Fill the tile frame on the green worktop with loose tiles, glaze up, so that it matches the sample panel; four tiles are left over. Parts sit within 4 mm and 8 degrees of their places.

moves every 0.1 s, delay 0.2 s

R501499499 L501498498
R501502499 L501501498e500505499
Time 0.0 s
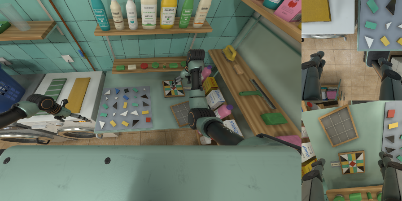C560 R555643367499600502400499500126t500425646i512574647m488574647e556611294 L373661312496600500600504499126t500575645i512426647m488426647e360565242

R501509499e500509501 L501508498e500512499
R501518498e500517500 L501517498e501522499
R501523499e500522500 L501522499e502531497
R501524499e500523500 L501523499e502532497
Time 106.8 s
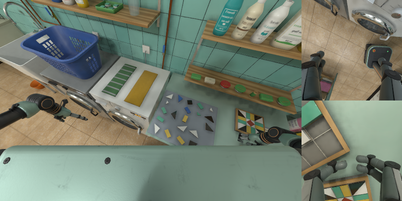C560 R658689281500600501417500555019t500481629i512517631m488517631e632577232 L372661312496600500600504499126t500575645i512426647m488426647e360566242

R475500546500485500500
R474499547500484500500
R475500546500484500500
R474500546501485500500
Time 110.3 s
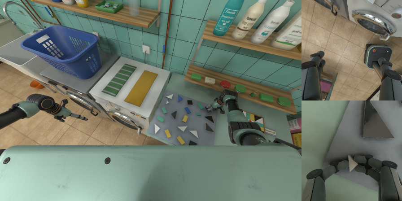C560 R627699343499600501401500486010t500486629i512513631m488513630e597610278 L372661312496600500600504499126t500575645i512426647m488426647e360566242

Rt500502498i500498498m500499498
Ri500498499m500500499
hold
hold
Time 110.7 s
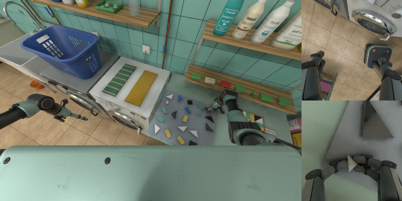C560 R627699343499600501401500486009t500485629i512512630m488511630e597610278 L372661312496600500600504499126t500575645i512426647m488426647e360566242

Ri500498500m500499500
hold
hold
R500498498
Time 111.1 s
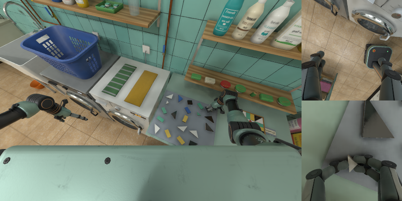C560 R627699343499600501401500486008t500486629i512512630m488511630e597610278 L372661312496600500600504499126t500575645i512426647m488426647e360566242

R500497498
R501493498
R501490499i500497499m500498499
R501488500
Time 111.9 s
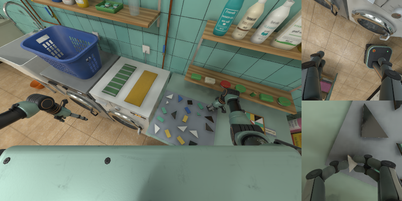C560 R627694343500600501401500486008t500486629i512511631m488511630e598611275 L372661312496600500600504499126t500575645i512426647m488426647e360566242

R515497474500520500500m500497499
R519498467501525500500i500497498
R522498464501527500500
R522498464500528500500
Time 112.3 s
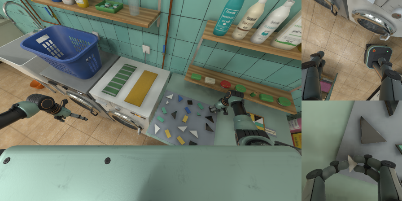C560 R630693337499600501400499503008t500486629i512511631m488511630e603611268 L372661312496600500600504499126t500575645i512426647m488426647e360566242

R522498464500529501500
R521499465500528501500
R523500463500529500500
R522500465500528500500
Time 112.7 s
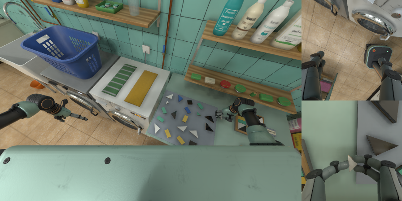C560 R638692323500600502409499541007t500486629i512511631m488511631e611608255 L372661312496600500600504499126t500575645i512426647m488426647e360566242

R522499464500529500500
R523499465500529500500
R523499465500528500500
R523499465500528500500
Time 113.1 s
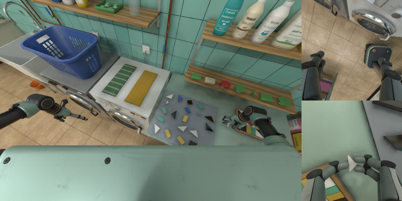C560 R646692309501600502433499574007t500486629i512511631m488511631e619601244 L372661312496600500600504499126t500575645i512426647m488426647e360566242

R521500465500528500500
R521500465500529500500
R522499464500529500500
R522498464500529500500
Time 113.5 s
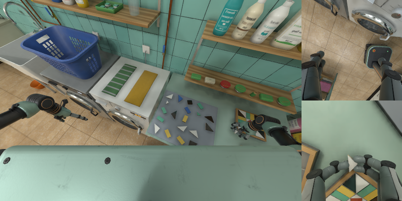C560 R655693296502600501468500595007t500486629i512511631m488511631e625593237 L372661312496600500600504499126t500575645i512426647m488426647e360566242

R520498463500528500500
R520499463500528500500
R521499463500529500500
R523499464500529500500
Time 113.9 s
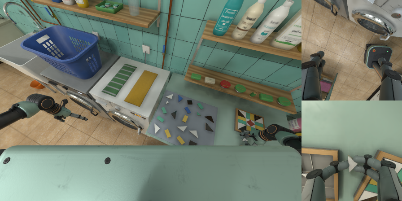C560 R664692283502600500508500600007t500486629i512511631m488511631e629585233 L372661312496600500600504499126t500575645i512426647m488426647e360566242

R523500463500529500500
R523500463500529500500
R521500464500528500500
R519499468500526500500
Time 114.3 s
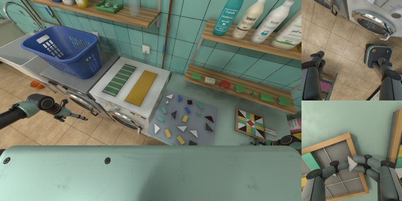C560 R673692269502600500548500588007t500486629i512511631m488510631e630581230 L372661312496600500600504499126t500575645i512426647m488426647e360566242

R517500471500523500500
R513500479500517499500
R508501485500511499500t500502500m500497498
R504500493500505500500
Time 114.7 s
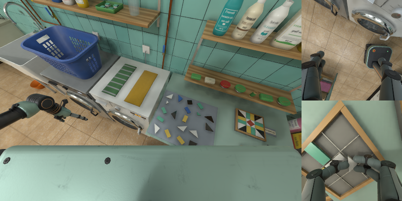C560 R682692257501600499576500565007t500486629i512511631m488510631e629582229 L372661312496600500600504499126t500575645i512426647m488426647e360566242

hold
hold
Rt500501500m500498499
hold
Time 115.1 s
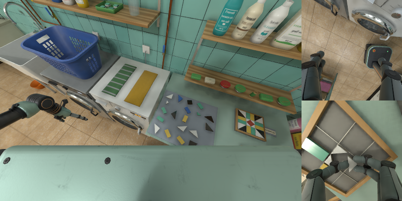C560 R685693253501600499583499556008t500486629i512511631m488510630e629584229 L372661312496600500600504499126t500575645i512426647m488426647e360566242

R499501499
R499503498
R500505498500499500500
R501507498
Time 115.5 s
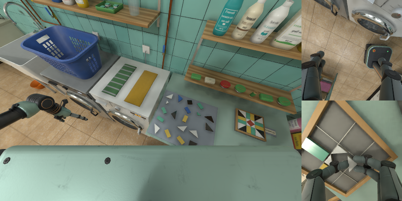C560 R685693253501600499583499556008t500486630i512511631m488510630e629584229 L372661312496600500600504499126t500575645i512426647m488426647e360566242

R500507499500499500500
R499505500
R500502500
hold
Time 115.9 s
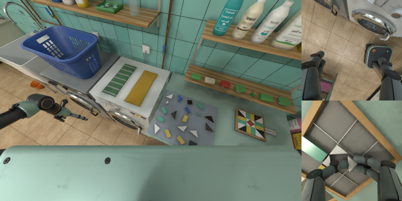C560 R685696253501600499582500557008t500486630i512511631m488510630e627588231 L372661312496600500600504499126t500575645i512426647m488426647e360566242

hold
R500499499
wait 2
R501499500
hold
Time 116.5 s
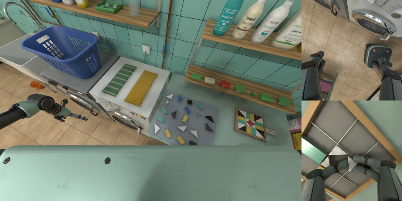C560 R685697253501600499582500558008t500486630i512511631m488510630e626589232 L372661312496600500600504499126t500575645i512426647m488426647e360566242

hold
R500500500
hold
hold
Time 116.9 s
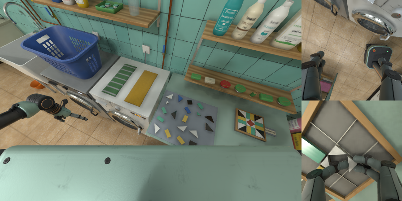C560 R685696253501600499582500558008t500486630i512511631m488510630e626590232 L372661312496600500600504499126t500575645i512426647m488426647e360566242

hold
Ri500499499m500499499
Rt500501500i500499500m500499500
Rt500498500i500502500m500502500
Rt500497500i500503500m500503500
Rt500495500i500504500m500505500
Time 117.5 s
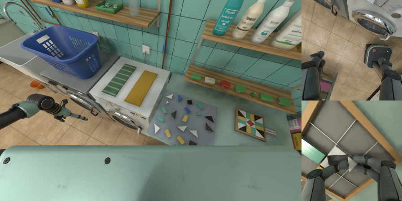C560 R685697253501600499582500558008t500486630i512511631m488511631e626590233 L372661312496600500600504499126t500575645i512426647m488426647e360566242

Rt500496500i500504500
Rt500498500i500504500m500504500
Rm500503500
hold
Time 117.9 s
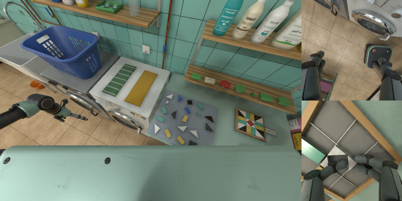C560 R685697253501600499582500558016t500481630i512515631m488515631e626590233 L372661312496600500600504499126t500575645i512426647m488426647e360566242

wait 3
R500498499
R500497499
R501495499
R500493499
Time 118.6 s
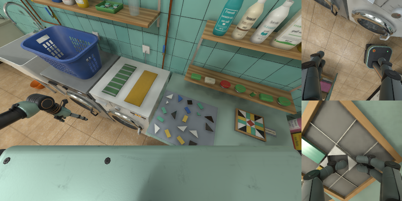C560 R685696253501600499582500558019t500481630i512517631m488517631e626590233 L372661312496600500600504499126t500575645i512426647m488426647e360566242

R500491499
R500489499
R500490500
R499492500
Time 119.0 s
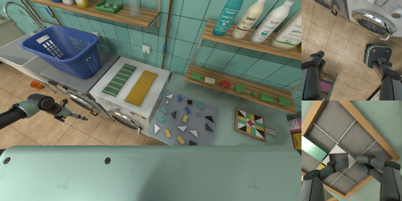C560 R685694253501600499582500558019t500481630i512517631m488517631e628587231 L372661312496600500600504499126t500575645i512426647m488426647e360566242

R499495500
hold
hold
hold
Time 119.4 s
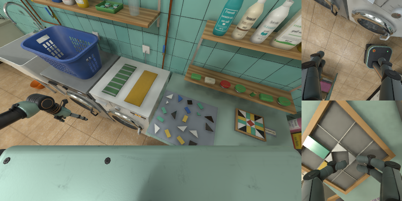C560 R685691253501600499582500558019t500481630i512517631m488517631e630582229 L372661312496600500600504499126t500575645i512426647m488426647e360566242

R497498502500501500500
R492496506500502500500
R481494514500504500500
R469495522500506500500
R459497528500507500500
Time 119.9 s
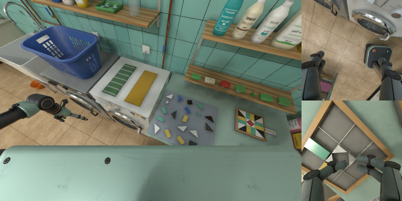C560 R684690254501600499582499557019t500481630i512517631m488517631e630580228 L372661312496600500600504499126t500575645i512426647m488426647e360566242

R454499531500508500500
R453499532500509500500
R455500532501509501500
R455500533501509501500
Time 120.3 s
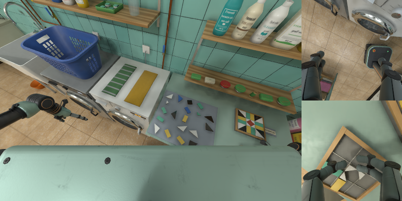C560 R669689265502600498587499549019t500481630i512517631m488518631e635568230 L372661312496600500600504499126t500575645i512426647m488426647e360566242

R455500533500509501500
R456499532500509500500
R456499533500509500500
R456499533500509500500
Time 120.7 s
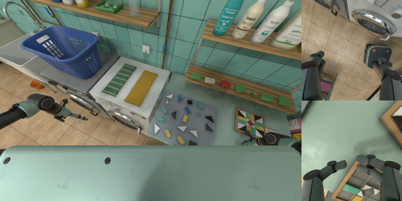C560 R651690278501600498593500538019t500481630i512517631m488518631e635567233 L372661312496600500600504499126t500575645i512426647m488426647e360566242

R456499533501509500500
R458500530501508500500
R456500530500509500500
R456500531500509500500
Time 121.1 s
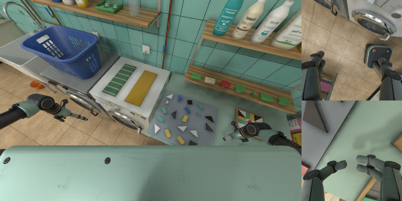C560 R634689292501600498597499526019t500481630i512517631m488518631e630581228 L372661312496600500600504499126t500575645i512426647m488426647e360566242

R455498533500509500500
R455498533500508500500
R457498532500508500500
R457499533500509500500
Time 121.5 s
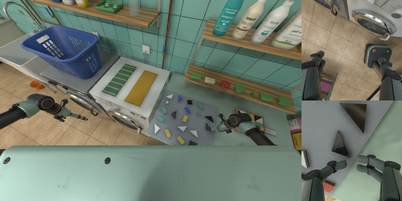C560 R616689305501600498599499514019t500481630i512517631m488518631e618601229 L372661312496600500600504499126t500575645i512426647m488426647e360566242

R458499532500509500500
R456499532500508500500
R457499530501508500500
R456499531501508500500
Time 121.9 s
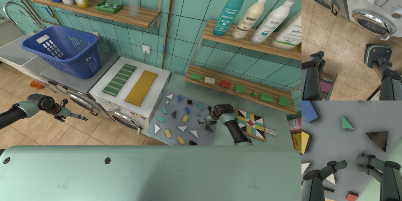C560 R599689319501600498600499501019t500481630i512518631m488518631e600618238 L372661312496600500600504499126t500575645i512426647m488426647e360566242

R455499531500509500500
R455499533500509500500
R456500533500509500500
R458500532500508500500
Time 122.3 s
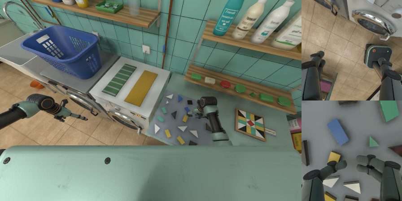C560 R581689332500600498599499490019t500481630i512518631m488518631e580627250 L372661312496600500600504499126t500575645i512426647m488426647e360566242

R457500532500508500500
R457500532501508500500
R457500532501509500500
R458501531501509500500
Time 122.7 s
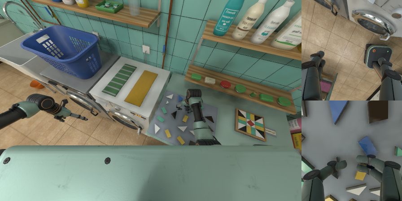C560 R563689345500600497597499478019t500481630i512518631m488518631e562627264 L373661312496600500600504499126t500575645i512426647m488426647e360566242

R458502531500508500500
R461505528500507500500
R468507524501506500500
R480507514501505500500
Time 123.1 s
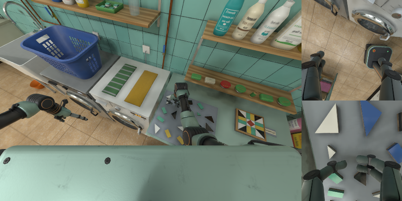C560 R546690358500600498594499466019t500481630i512518631m488518631e549622277 L373661312496600500600504499126t500575645i512426647m488426647e361566242

R492505506
R499503500
hold
hold
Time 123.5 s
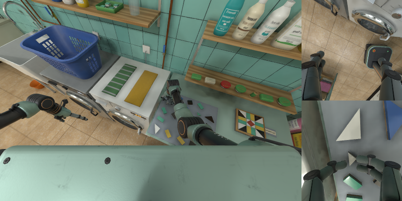C560 R536693365501600498591498460019t500481630i512518631m488518631e545616286 L373661312496600500600504499126t500575645i512426647m488426647e361565242

hold
R500500499
R500502499500499501500
R500505499500498501500
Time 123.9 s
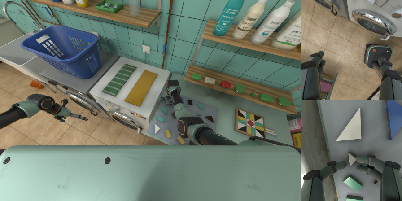C560 R536693365500600498591499460019t500481630i512518631m488518631e544616286 L373661312496600500600504499126t500575645i512426647m488426647e360565242

R501507499500498500500
R501508499500498500500
R501508499
R501507499
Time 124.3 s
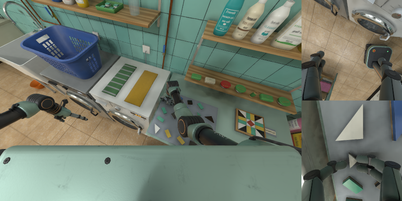C560 R536696365500600498592499462019t500481630i512518631m488518631e545615287 L373661312496600500600504499126t500575645i512426647m488426647e360565242

R501504499
R501502499
hold
R501500499
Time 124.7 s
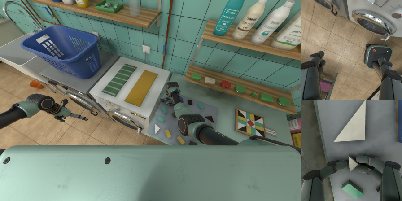C560 R536699365500600498593499462019t500481630i512517631m488518631e545615288 L373661312496600500600504499126t500575645i512426647m488426647e361565242

Rt500501500
Rt500505500i500496500m500496500
Rt500506500i500495500m500495500
hold
Rt500503500i500495500m500495500
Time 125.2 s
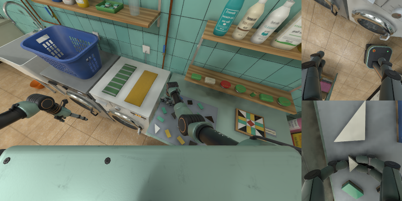C560 R536699365500600498593499462016t500483629i512516631m488516631e545615288 L373661312496600500600504499126t500575645i512426647m488426647e361566242

Rt500503500i500495500m500495500
Rt500498500i500499500m500499500
Rt500500499i500499499m500499499
Rt500502497i500499498m500499498
Rt500503498i500499499
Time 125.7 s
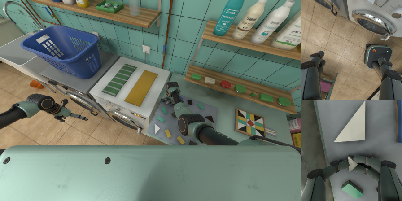C560 R536699365500600498593499462008t500486630i512512631m488512631e545615288 L373661312496600500600504499126t500575645i512426647m488426647e361565242

Ri500498499m500498499
hold
hold
R500498499
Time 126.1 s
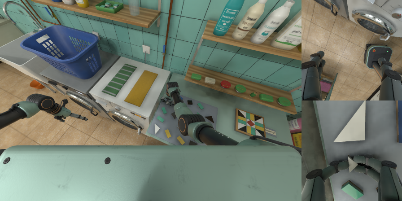C560 R536699365500600498593499462008t500486628i512512630m488512630e545614288 L373661312496600500600504499126t500575645i512426647m488426647e360565242

R501496499
R501493499
R501490498
R501489498
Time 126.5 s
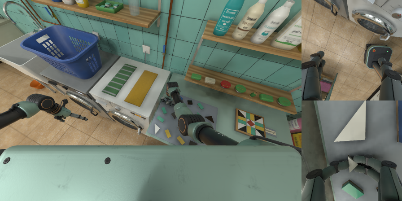C560 R536698365500600498593499462008t500487628i512512630m488512630e545615288 L373661312496600500600504499126t500575645i512426647m488426647e360565242

R502489497
R505491496
R511494491500501500500
R521497483500502500500
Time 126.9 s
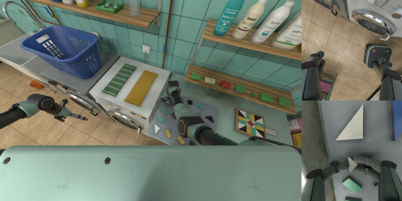C560 R536694365500600498593499462008t500487628i512512630m488512630e545616286 L373661312496600500600504499126t500575645i512426647m488426647e360565242

R530498475500503500500
R538499468500504500500
R541498465500505500500
R542498465500505500500
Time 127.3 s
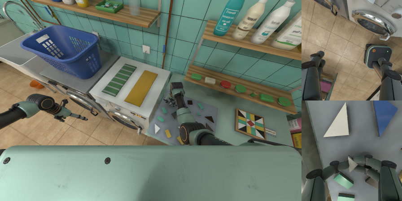C560 R543693358500600498592499460008t500487628i512512630m488512630e548621278 L373661312496600500600504499126t500575645i512426647m488426647e361565242

R541498466500505500500
R542499466500504500500
R543500466500504500500
R544501465499505500500
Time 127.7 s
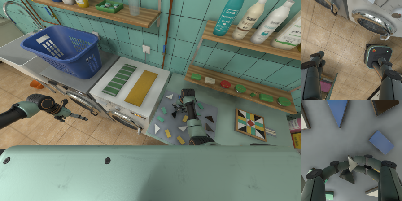C560 R560692345500600498589499454008t500487628i512512630m488512630e559627263 L373661312496600500600504499126t500575645i512426647m488426647e360566242

R545501464499505500500
R546500464500505500500
R545499464500504500500
R545499464500504500500
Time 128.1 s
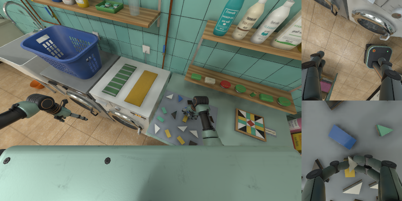C560 R578693331500600498585499448008t500487628i512512630m488512630e575628250 L373661312496600500600504499126t500575645i512426647m488426647e360566242

R543499465500505500500
R544500464500505500500
R544500463500505501500
R543499464500505501500
